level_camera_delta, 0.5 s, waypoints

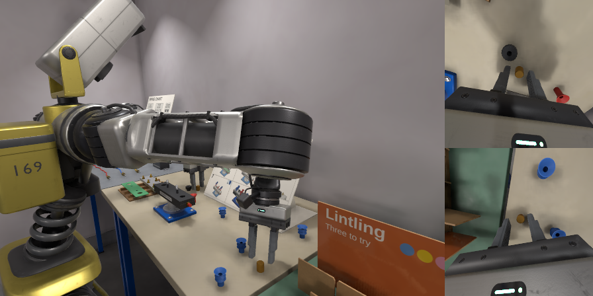R 74 363 527, -13 97 -23, -87 0 49, 36. L -129 382 1077, 0 100 0, 70 0 72, 36. Base. Camera 405, -1 20 98, 100 5 0

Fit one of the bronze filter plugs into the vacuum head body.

R500500500 L500492500500502500464 B500500500
